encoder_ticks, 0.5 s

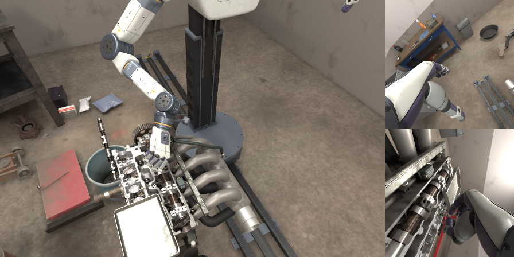R joints -14 42 -10 104 -17 -61 24, 433 -497 778, -2 -69 -73, 100 -3 0, 1, tips 17 34 107, 18 57 108, 7 44 71, -10 41 62, -22 40 57. L joints 88 3 -49 77 40 -110 50, 625 -13 1258, 0 0 -100, -100 0 0, 96, tips 15 12 123, 21 -106 124, 4 -106 125, -13 -107 122, -28 -104 102. Torso joints 751. Base. Camera 920 -563 1474, -61 29 -74, 44 90 -1
1894,2529,1929,3226,1853,1355,2316,1,17,34,107,18,57,108,7,44,71,-10,41,62,-22,40,57,3051,2083,1493,2924,2506,801,2615,96,15,12,123,21,-106,124,4,-106,125,-13,-107,122,-28,-104,102,751,0,0,2048

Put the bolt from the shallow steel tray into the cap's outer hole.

1928,2466,1857,3232,1744,1284,2322,0,18,36,106,18,56,108,7,44,71,-10,41,63,-21,40,57,3052,2082,1493,2923,2505,801,2615,96,15,12,123,21,-106,124,4,-106,125,-13,-107,122,-28,-104,102,751,0,0,2048
